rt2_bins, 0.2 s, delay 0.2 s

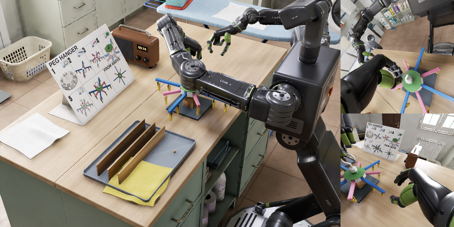R 482 -277 171, 0 50 -86, 98 15 9, 38, tips 15 20 124, 24 73 125, 7 74 125, -9 40 66, -21 39 60. L 493 -43 217, 0 0 -100, 68 74 0, 4, tips 16 -36 125, 24 -55 126, 7 -54 125, -10 -43 56, -22 -42 51. Base. Camera -228 1393 1162, 40 -69 -60, -87 -50 0

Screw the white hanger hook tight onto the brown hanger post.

0 128 128 128 128 128 128 152 128 128 128 128 128 128 128 128 128 128 128 128 128 128 128 128 128 128 128 128 128 138 128 142 128 128 114 128 128 114 128 128 129 131 128 129 131 128 128 128
